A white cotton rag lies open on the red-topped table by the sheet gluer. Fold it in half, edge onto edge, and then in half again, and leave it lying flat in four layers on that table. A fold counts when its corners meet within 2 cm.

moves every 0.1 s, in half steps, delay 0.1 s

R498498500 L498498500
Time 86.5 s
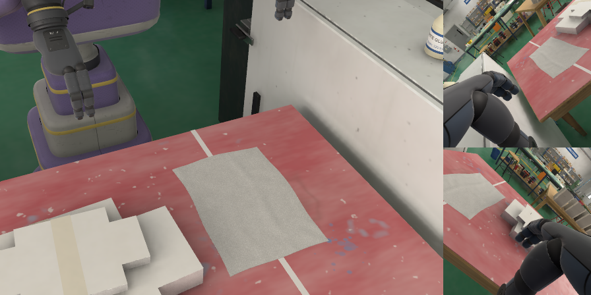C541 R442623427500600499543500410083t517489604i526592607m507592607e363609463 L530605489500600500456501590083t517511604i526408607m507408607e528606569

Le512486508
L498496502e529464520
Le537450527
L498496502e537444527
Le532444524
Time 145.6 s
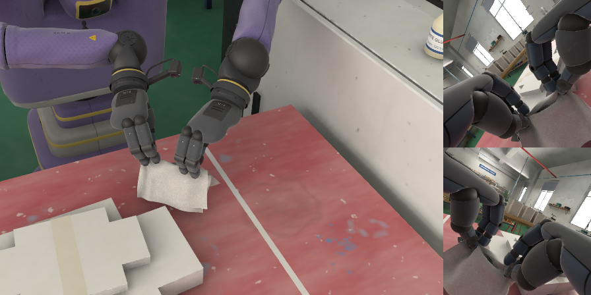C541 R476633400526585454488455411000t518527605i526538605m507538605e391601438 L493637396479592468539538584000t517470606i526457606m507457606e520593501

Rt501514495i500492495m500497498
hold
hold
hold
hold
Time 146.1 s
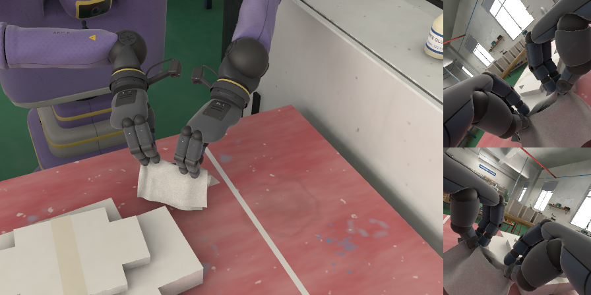C541 R476633400526585454488455411000t518526605i526538605m507538605e391601438 L493637396479592468539538584000t517470606i526457606m507457606e520593501

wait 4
R502514518496500499500 L502512520498498500500
R508530535493500497500 L506528538497498503500
R513528546 L511528547
R513518550 L513520550500500500500
R512514553504500499500 L512512553504500499500
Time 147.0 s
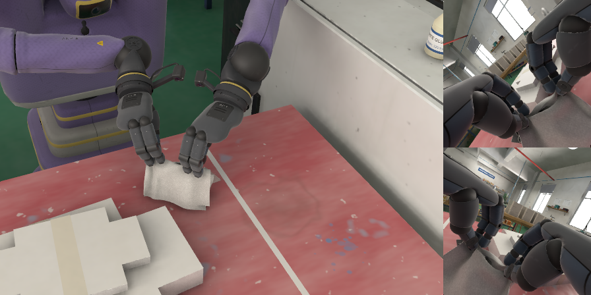C541 R478638406527583451487453413000t518526605i526538605m507538605e393605439 L494642402478592466537540584000t517470606i526457606m507457606e527594506

R512510553506500501500e522506516 L512510553505500497500
R512508553508500500500 L512510553507500496500
R511506551510500498500 L513508550509500496500
R507504531 L507504531
hold
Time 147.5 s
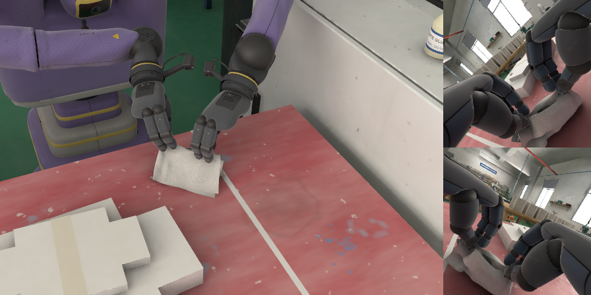C541 R482642420528586456487458410000t518526605i526538605m507538605e399607443 L498645416480594471538535586000t517470606i526457606m507457606e535588516

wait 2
R496496501
hold
L496496501
L496496499
hold
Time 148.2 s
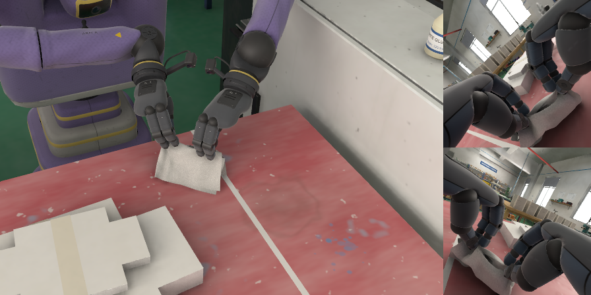C541 R482642421528586457487459410000t518526605i526538605m507538605e399608443 L498645417481594472539534586000t517470606i526457606m507457606e535588516

hold
hold
R495498507506494501500 L497498513505500497500
R495500513514488499500 L497500523513500493500
R493502516516484498500 L498500527515498493500e493466495
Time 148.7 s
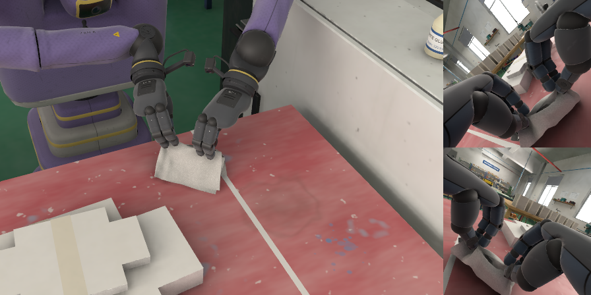C541 R482643422529587461489462408000t518526605i526538605m507538605e399608443 L498646419482595475539530587000t517470606i526457606m507457606e535587516

R491506516516484498500 L498504527513498493500e493470495
R494510518515484501500 L498510527511500493500e496482499
R494512518513482501500t501518494i500490494m500495498 L498512529511500495500e496484499
R494514518510482500500t501521493i500488493m500494497 L498516529511500495500
R493516516508486500500t502524491i500486491m500493496 L498516527509500494500
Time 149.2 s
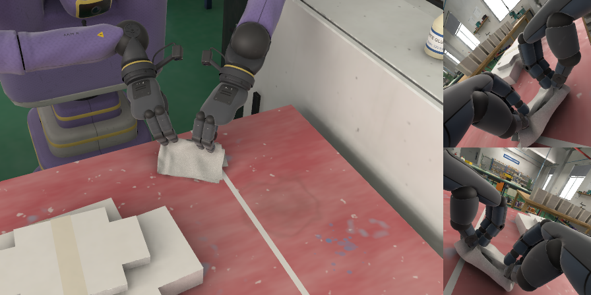C541 R481646426534591478505475403000t518526605i526538605m507538605e392609440 L498649426487598486540518590000t517470606i526457606m507457606e534578516

R494512512506492501500t502527488i500484489m500492495 L500510516
Rt503529486i500482487m500491494 L499502506
Rt503530485m500490494
hold
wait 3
R498474498500508500500 L503474493500502500500
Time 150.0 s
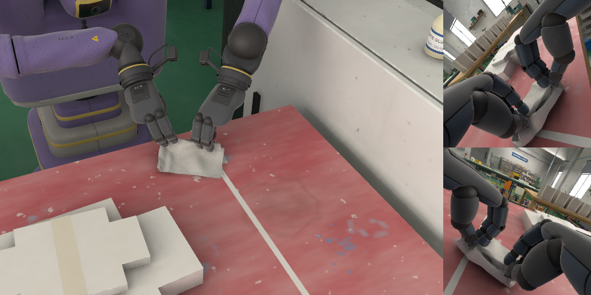C541 R481648428535592483510478403000t518527605i526538605m507538606e390610439 L498651429489599489540514590000t517470606i526457606m507457606e533575516

R501450494502518502500e521472503 L507450486
R501440494504520501500e526466504 L507440484502500500500
R501444494504520501500e522472507 L504444481504500499500
R500460484508520500500 L502458471505500497500
R501478477512518499500 L500478465509500494500
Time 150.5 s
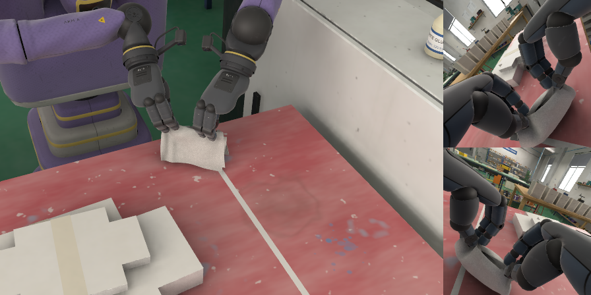C541 R482637427533593481496481402000t518527605i526538606m507538606e394604440 L499640425489599491541513590000t517470606i526457606m507457606e533573516

R493508471512514499500 L494506462511500493500
R489530468512508499500 L490530463511500495500m500512493
R490546474510504500500 L492546473509500496500
R493552485506502499500 L495550485505500497500
R493550495 L497548495
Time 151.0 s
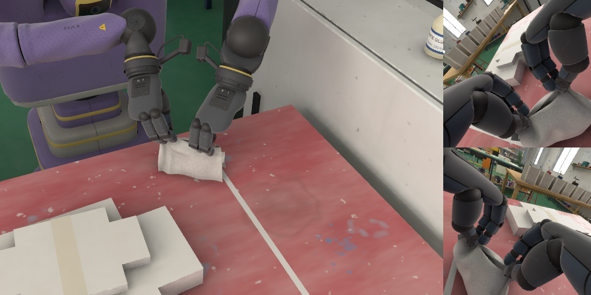C541 R481641420532594488486492401000t518527605i526538605m507538606e395607441 L498645416493600501541502591000t517470606i526457606m507457606e524579506

R494544499500500500500e497520503 L498544498e488530484
R496528501 L500526502e492516490
Le497510497
L500496502
hold
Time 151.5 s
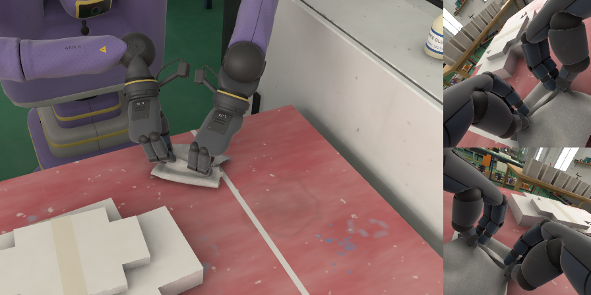C541 R481651419532594489486493401000t518527605i526538606m507538606e394611441 L497654415494600502541501591000t517470606i526457606m507457606e522584503

hold
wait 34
R499474504494500501500 L499472504494500501500
R500452508486500501500 L500448508486500503500
R500442510482500502500 L503438512481500506500
R500446510480500502500t502524490i500485490m500493496 L501444512481500508500
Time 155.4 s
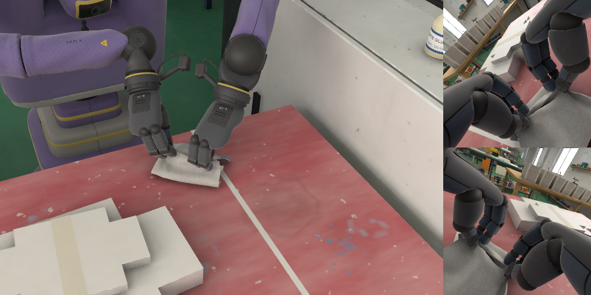C541 R481646419532594484486488402000t518527605i526538605m507538605e395609441 L498649416493600497541506591000t517470606i526457606m507457606e525581506

R500452510478500503500t501518493i500490493m500495497e515470501 L500450510481500508500
R500456510478500503500t500514495i500492495m500497498 L500454508479500509500
R500458508478500503500 L500458510477500509500
R500464508480500502500 L500464510479502509500
R499478506488500503500 L499478506
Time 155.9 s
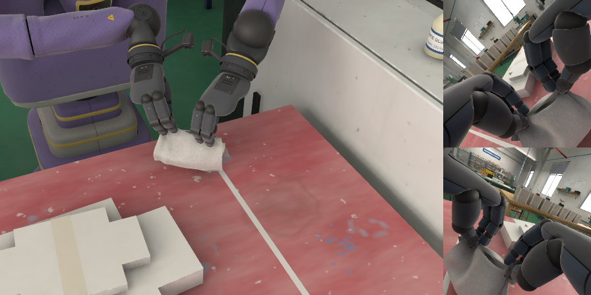C541 R482634421529589466487468406000t518527605i526538605m507538605e398602441 L498637417484596478539526588000t517470606i526457606m507457606e533578515

L498492502497500503500
R496498501498500500500
R496498501
L497496503
hold
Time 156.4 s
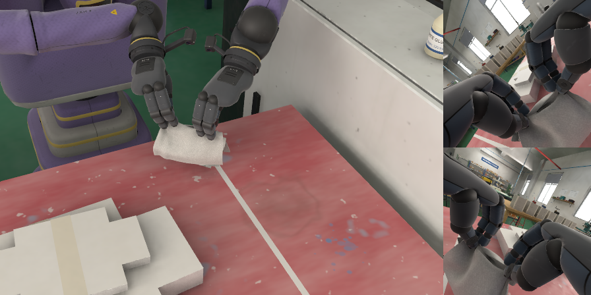C541 R482631421528587460487463408000t518526605i526538605m507538605e399601442 L498634418482595473539532586000t517470606i526457606m507457606e535579517

hold
hold
R496498501
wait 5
R497496507515500495500 L497496507515500495500e484484485
R498494511529500491500 L498496511528500489500
R498494511535500490500 L498494511532500489500
R500496510535500492500 L501498512535498490500
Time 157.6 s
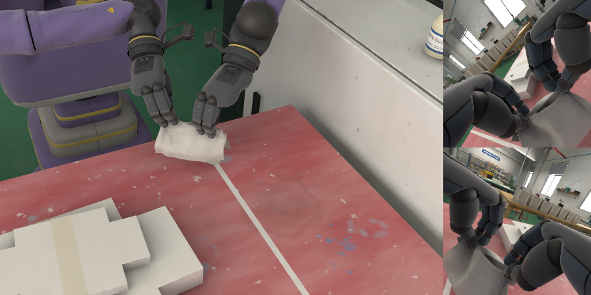C541 R482631423531590470486473405000t518526605i526538605m507538605e398602441 L498634419485598484540521589000t517470606i526457606m507457606e532575515

R500496510535500492500 L500496510534498488500
R500496510535500490500 L500494510534500488500
R500496510535500490500 L498494511535500490500t505465482
R500496510533500491500 L498496511533500491500
R500498510533500491500e491508498 L499498513533500491500i500521486
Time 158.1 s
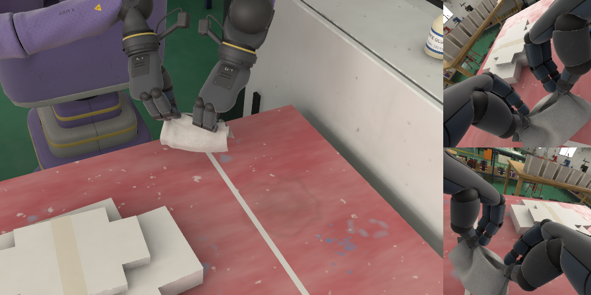C541 R483631426539592501485508401000t518527605i526538605m507538605e395605440 L499634422495598517541487590000t517470606i526457606m507457606e523572507

R500498510535500490500e491508498 L501498512534500488500e451526456
R500498510535500490500 L500498510534500488500e444536451
R500498510531500491500 L498500511533498491500
R499498506519500494500 L496498509520500496500
L497496507
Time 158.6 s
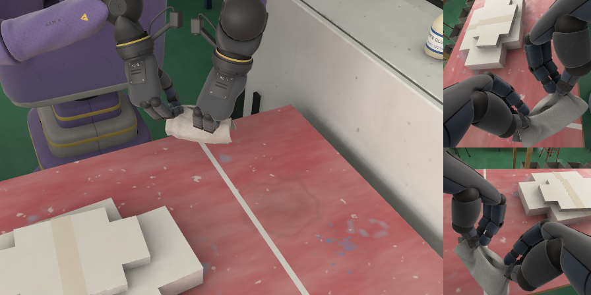C541 R484631429547583529487539409000t518527605i526538605m507538605e393608440 L500634425504588547538455581000t517470606i526457606m507457606e510577496

hold
L499496504500500498500
hold
hold
hold
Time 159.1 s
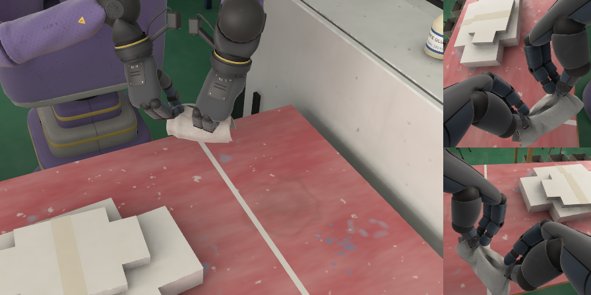C541 R484631430548582532488542410000t518527605i526538605m507538605e393608440 L500634426505587549538453580000t517470606i526457606m507457606e508577495

hold
hold
R498496502
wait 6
R492496490486500503500 L490498494486500503500
R483494479473500508500 L484496483473500508500
R481494478467500509500 L481494480467500509500
R481496478467502509500 L481494480467500509500
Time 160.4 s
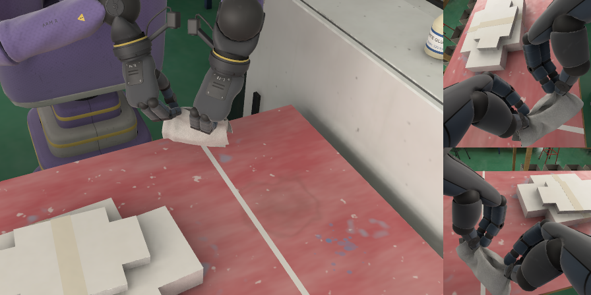C541 R482631427546586523487533406000t518527605i526538605m507538605e392607439 L499634423503591540539462584000t517470606i526457606m507457606e512576498

R481496478469500509500 L481496480469500509500
R481496478469500509500 L481496480469500509500
R481498478467500509500 L481498480467500509500
R481496480467500507500 L481498482467500509500
R481498482469500507500 L481500482469500509500
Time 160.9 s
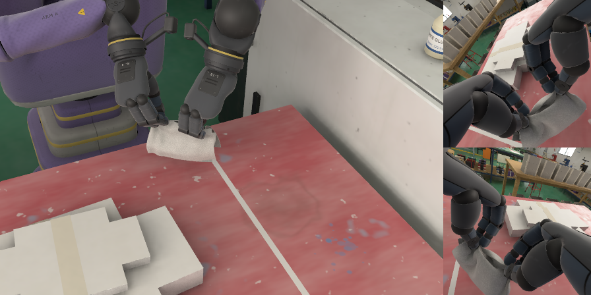C541 R477631419537593495485501401000t518527605i526538605m507538605e390604438 L493634416494599511540493591000t517469606i526457606m507457606e521576504

R481500482469500509500e495488495 L481500482469500509500
R481500482467500509500 L481500482467500509500e514518507
R481500482467500509500 L482500484467502509500e512520506
R481502482469500509500 L482502484469502507500e509526504
R481502482469500509500 L482506484469500507500
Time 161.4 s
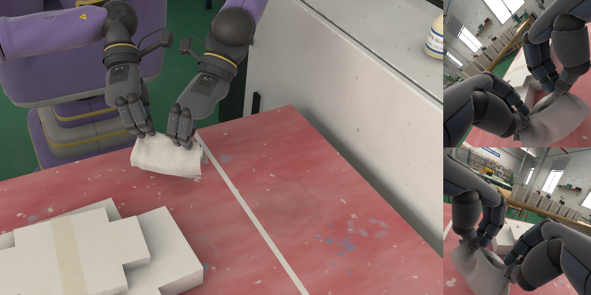C541 R472631413530590467486470406000t518527605i526538605m507538605e388602436 L488634410484597481540524589000t517469606i526457606m507457606e526579507

R482504484469500509500 L480506484467500509500
R482504486471500509500 L482504486469500509500m500513493
R488502490480500504500 L488500492481500506500
hold
hold
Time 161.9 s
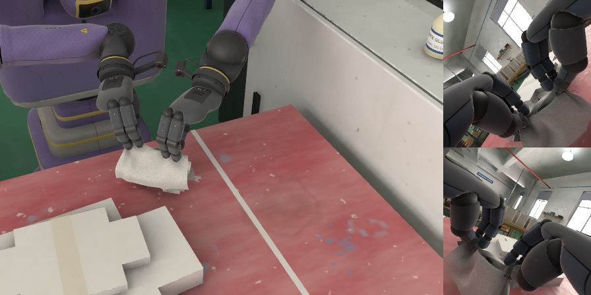C541 R468632408523580445489446416000t518527605i526538605m507538605e386602436 L484635404477587457537549579000t517469606i526458606m507458606e528586508

hold
hold
hold
L497498505
hold
hold
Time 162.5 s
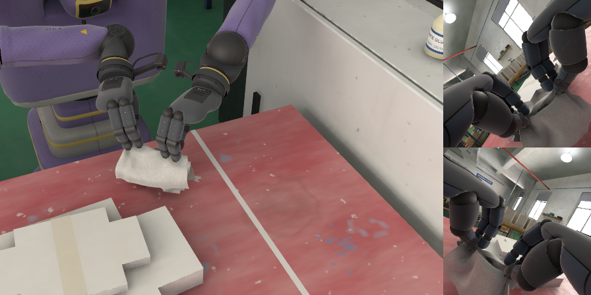C541 R468632408523580445489446417000t518527605i526538605m507538605e386602436 L484636405477587456536549579000t517469606i526458606m507458606e528587508

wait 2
R495516495498500502500 L493516495498500498500
R492536494 L490534492496502499500
R495540507 L495538505
R504530526498500500500e514516509 L506530525
R509522539 L509522539
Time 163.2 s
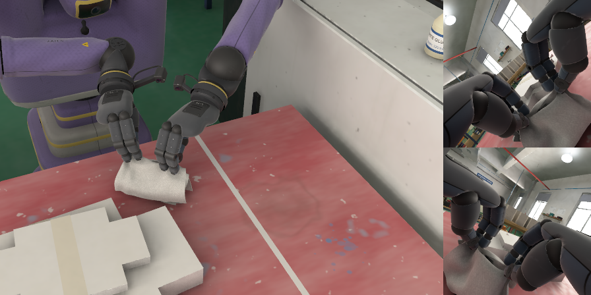C541 R467639408522580444490445417000t518527605i526538605m507538605e386606436 L484643404477586455537550578000t517469606i526458606m507458606e528593507

R510520543502500500500 L510518545
R510520545 L510518545502500498500
R511516541502500500500 L511516541
R506508525t501517494i500490494m500495497 L506508525502500500500
Rt501520493i500488493m500494497
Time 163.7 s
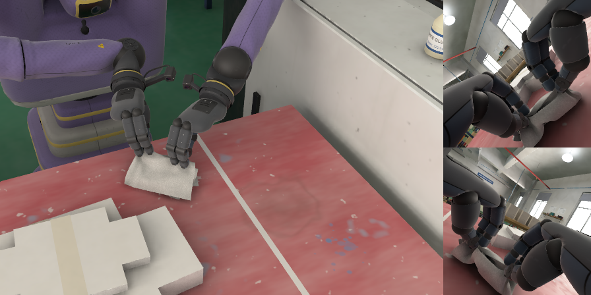C541 R471645419522581445490446416000t518527605i526538605m507538605e392610440 L487648415477587456538550578000t517469606i526458606m507458606e532588512

R496498501t502523491i500486491m500493496 L497498505
Rt502526489i500484489m500492495
R496496501t503529487i500482488m500491495
Rt503530485i500482486m500490494
hold
hold
Rt503530486i500482487
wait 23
R498506509 L498506509
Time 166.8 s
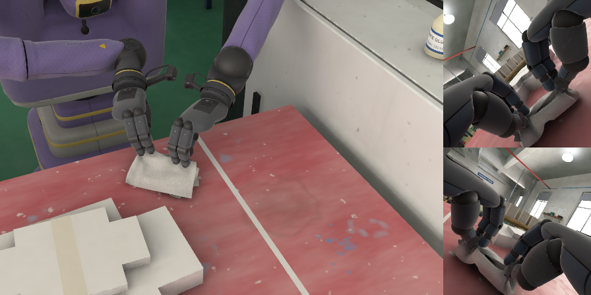C541 R471646419522581445490446417000t518527605i526538605m507538605e393610440 L487649416477587456538549578000t517469606i526458606m507458606e533588513

R500516518 L500516518
R501516524502500500500 L503516524502498500500
R504512526503500497500e512508508 L506512525
R506508527 L506508525503500497500
R508506525504500499500 L510506526503500497500
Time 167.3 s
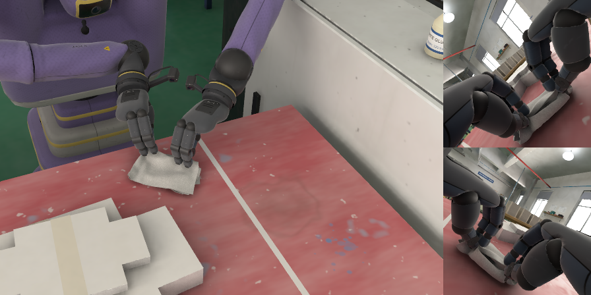C541 R472649424523581446489447416000t518527605i526538605m507538605e395613442 L488652420477587457537549579000t517469606i526458606m507458606e534586514

R504502516 L506500517
R497498507
hold
hold
L498496502508500498500t504466482m500512493
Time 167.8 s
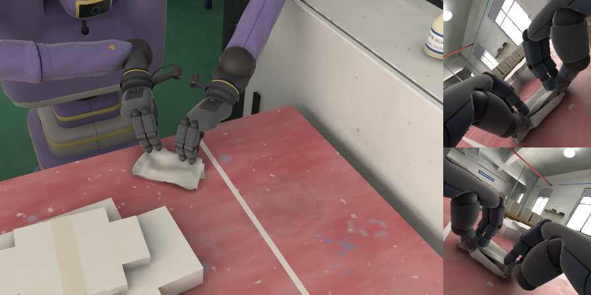C541 R474651427523582447489448415000t518527605i526538605m507538605e397614443 L490654423478588458537547580000t517469606i526458606m507458606e535584516

L498494502514500497500t503477490i500511492m500504497
L498494502514500497500t501498498i500493499m500489500
L498494502514500497500t500514500i500481500m500480500
L498492502514500497500t500518500i500479500m500483500
Rt502524490i500485490m500493496 L497492503513500495500m500485500
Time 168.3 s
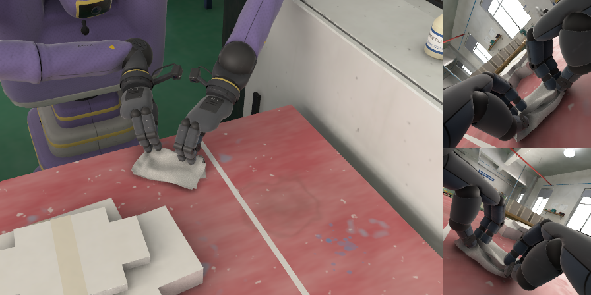C541 R473651427523582447489449415000t518527605i526538605m507538605e397614443 L490653424480593469538536585014t517474605i526444606m507444606e534582515

Rt501517494i500490494m500495498 L499492504513500495500t500507500i500494500m500494500
Rt500513495i500492495m500497498 L499490504513500495500
Rt500513496 L499490504513500495500
L499488504513498493500
L500484502513498493500
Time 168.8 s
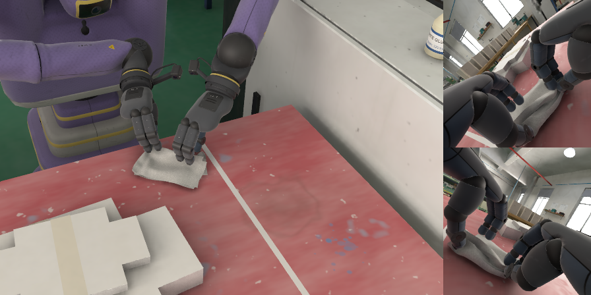C541 R473651427523582447489449415000t518527605i526538605m507538605e396614443 L491652425485597481540524589034t517485606i526435606m507435606e531578513

L500482502511500495500
L500484500509500496500
L500484500507500496500
L500482498505500497500e492496494
L500482500505500497500e492496492
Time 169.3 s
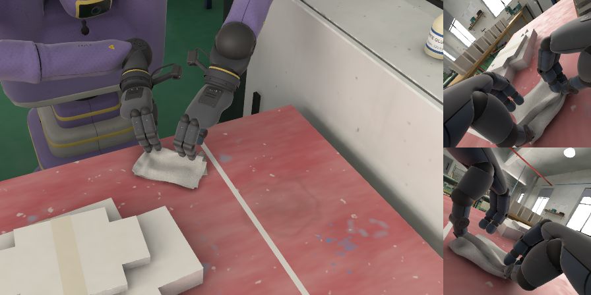C541 R473651427523582447489449415000t518527605i526538605m507538605e396614443 L492649425489599490541513590034t517485606i526435606m507435606e529574512

Le494500493
L498496500502500500500
hold
hold
hold
hold
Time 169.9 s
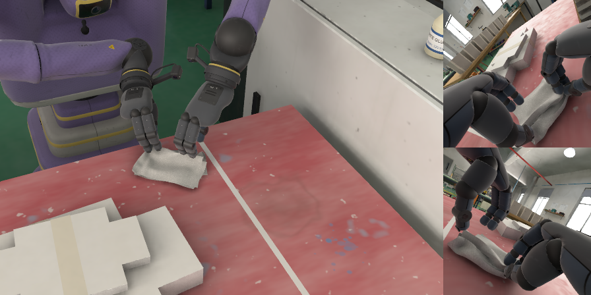C541 R473651427523582447489449415000t518527605i526538605m507538605e396614443 L492647424490599493541511591034t517485606i526435606m507435606e528573511

L512498491
L526500480
L529502475498500500500
L522506472
L518512469
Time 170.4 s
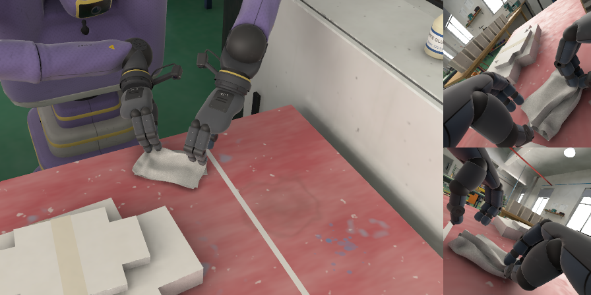C541 R473651427523582448489449415000t518527605i526538605m507538605e396614443 L498648419490599492541511591034t517485606i526435606m507435606e529578511

L514516472
L507510484
hold
hold
L498496502
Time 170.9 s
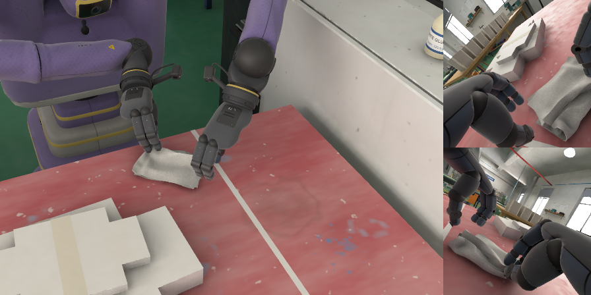C541 R473651427523582447489449415000t518527605i526538605m507538605e396614443 L500651414490599492541511591034t517485606i526435606m507435606e527586507

hold
hold
hold
L498496500
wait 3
L491498498497510503500
L484500493493518506500
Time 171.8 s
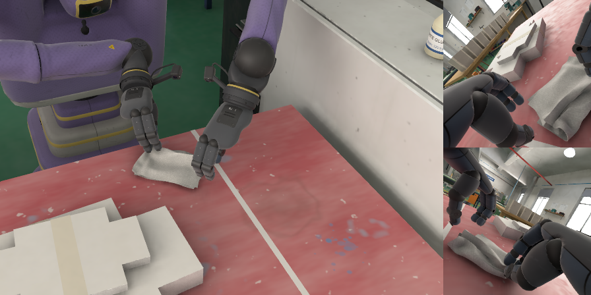C541 R473651427523582447489449415000t518527605i526538605m507538605e396614443 L501651414490599492541512591034t517485606i526435606m507435606e527586507

L484504493493518506500
L483504496493518506500
L483510498493514506500
L485516499493510504500
L490510500495506503500
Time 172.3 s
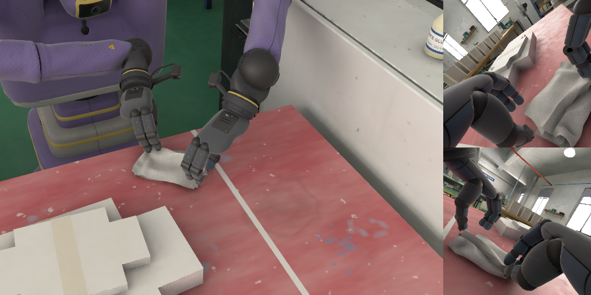C541 R473651427523582448489449415000t518527605i526538605m507538605e396614443 L497653412483598487553520582034t517485606i526435606m507435606e526596506

hold
L498496502
hold
hold
L497502503
L495506505500498498500
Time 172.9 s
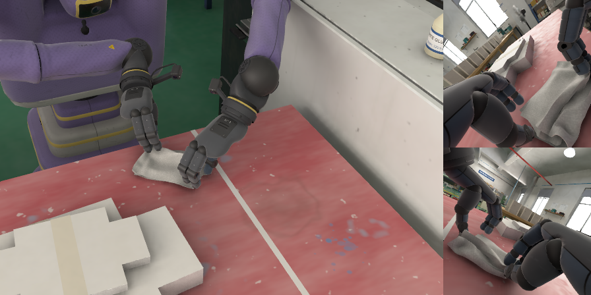C541 R473651427523582447489449415000t518527605i526538605m507538605e396614443 L496655412481597485555523580034t517485606i526435606m507435606e526599506

L495506505
L497506505
hold
L497504503
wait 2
L497502503
Lt500501500
L494502499
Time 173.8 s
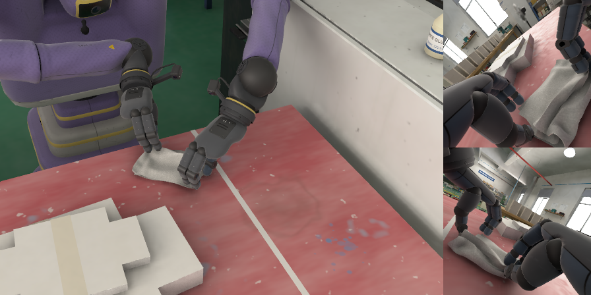C541 R473651427523582448489449415000t518527605i526538605m507538605e396614443 L496655412482597485555522581034t517484605i526435606m507435606e526599506

L493500495
L492500494
L494502491
L493502489
L493502489t499500500
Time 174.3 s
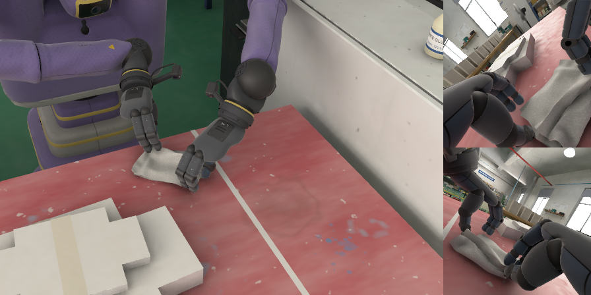C541 R473651427523582447489449415000t518527605i526538605m507538605e396614443 L495655410482597485555522581034t517485605i526435606m507435606e524599504

L493502489
L494500491
L493500495
Lt499499501
hold
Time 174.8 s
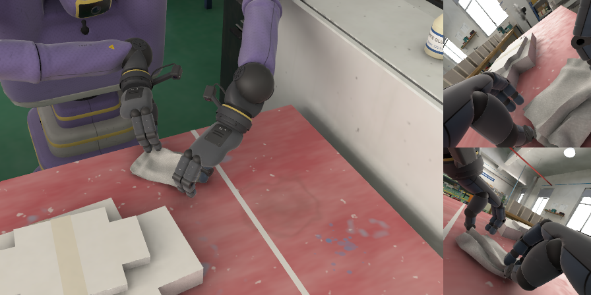C541 R473651427523582447489449415000t518527605i526538605m507538605e396614443 L494655407482597485555522581034t517485606i526435606m507435606e520600502

hold
R498496502505500497500i500493496 L498502502t499499500
R499494504513500495500t500508497i500500498m500504500
R499494504518500496500t499498500i500515502m500512501
R499492506522498497500t499490500i500521501m500521501
R502486508524496499500t499488501i500521501 Lt499500499
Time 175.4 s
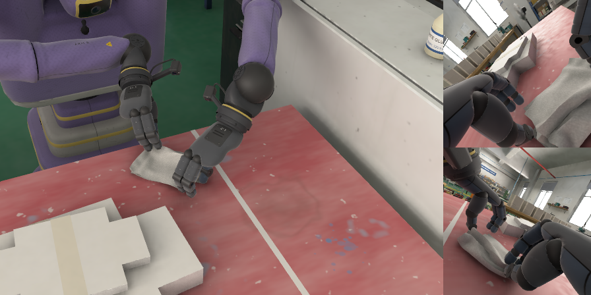C541 R473650428526585454488456411000t518528605i526543606m507543606e395614443 L494655407482597485555522581034t517484606i526435606m507435606e520600501

R502482508525494503500i500514500m500514500
R503478505526490504500
R505474505526484506500e489478486
R507474505523480509500e489476486
R509478502519476510500e490480490
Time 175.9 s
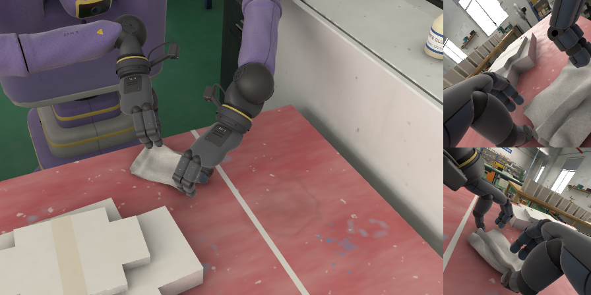C541 R475646430526594479496479402032t517517606i526564607m507564607e392611440 L494656407482597485555522581034t516484605i526435606m507435606e520601501

R509482502519474510500
R508482500519476510500
R508484500517476513500
R508486500517474513500
R511488502515474511500 Lt500501501
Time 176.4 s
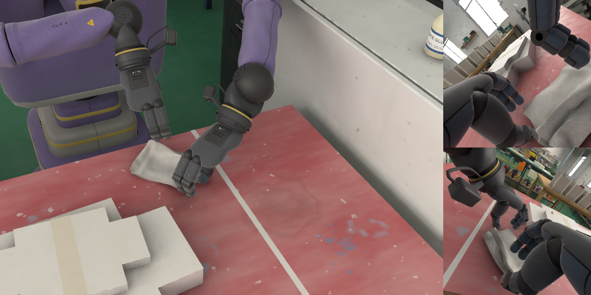C541 R477642431517598501521498402032t517516606i526564607m507564607e390606438 L494656407482597485555522581034t516484605i526435606m507435606e520601501

R510490500511472512500
R510490500511472512500
R510492500511472512500
R511494502509472512500
R508492500509474512500 Lt500501500
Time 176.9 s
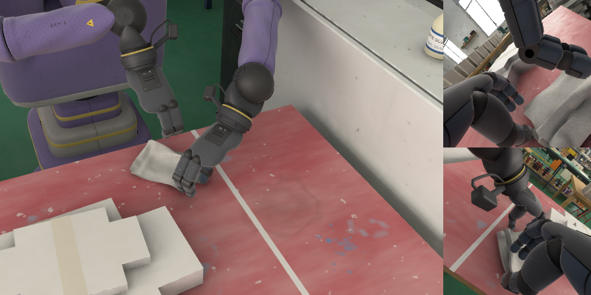C541 R480640431503599517545514412032t517516606i526564607m507564607e392603439 L494655407482597485555522581034t516484606i526435606m507435606e520601501

R504494499506484507500
hold
Lt500501500
hold
Rt501501500
Rt518509500i500509501m500509501
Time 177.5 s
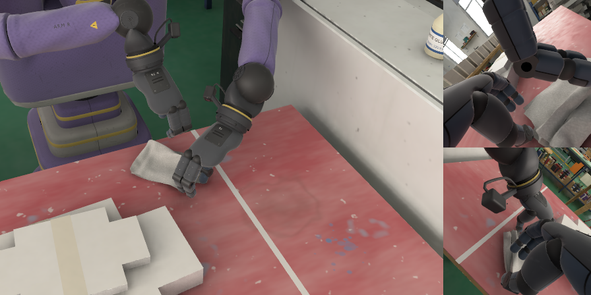C541 R481639431495598521555520419032t517516606i526564607m507564607e395602440 L494655407482597485555522581034t517484606i526435606m507435606e520601501

Rt538526492i500530501m500530501
Rt543543478i500548492m500548492
Rt525553465i500549481m500549481
Rt496551464i500531483m500531483
Rt487532476
